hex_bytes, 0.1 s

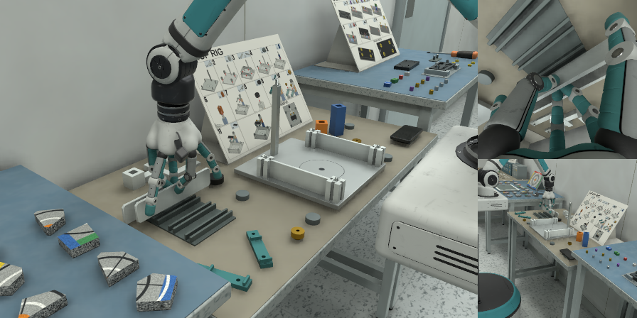R -129 408 749, -5 100 3, -78 -6 63, 3, tips 0 -8 146, 92 -30 144, 6 8 146, -6 8 146, -93 -30 143. Base. Camera 471, 0 42 91, 100 0 0

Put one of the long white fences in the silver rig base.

80880C74A800800800EE58008008007DF80B80E800800800800800800800800800800800800
